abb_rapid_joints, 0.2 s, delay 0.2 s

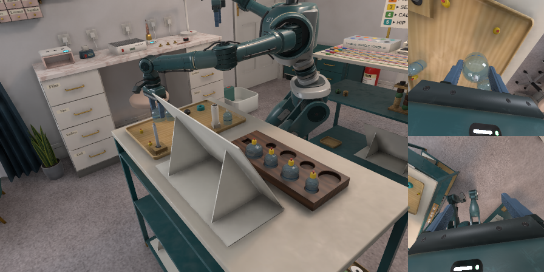R joints 112 51 -76 105 -67 115 -119, 389 -235 337, 0 0 -100, 0 -100 0, 110. L joints 87 43 -91 52 -90 86 -122, 590 397 82, 0 0 -100, 75 -66 0, 57. Torso joints 330. Base. Camera 185 1397 558, 18 -85 -50, -98 -16 -9
T_ROB_R: MoveAbsJ [112.3,51.3,-76.3,104.7,-66.6,115.5,-119.5], vmax, fine, tool0;
T_ROB_R: g_MoveTo 110.0;
T_ROB_L: MoveAbsJ [86.9,42.7,-91.5,51.9,-89.8,85.8,-122.4], vmax, fine, tool0;
T_ROB_L: g_MoveTo 56.7;
Set_torso [330.2];
Set_base [0.0,0.0,0.0];

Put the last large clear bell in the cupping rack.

T_ROB_R: MoveAbsJ [112.3,51.4,-76.3,104.8,-66.6,115.5,-119.5], vmax, fine, tool0;
T_ROB_L: MoveAbsJ [90.4,61.6,-90.4,75.2,-89.9,90.0,-110.6], vmax, fine, tool0;
T_ROB_L: g_MoveTo 46.1;
Set_base [-0.1,-0.1,0.0];
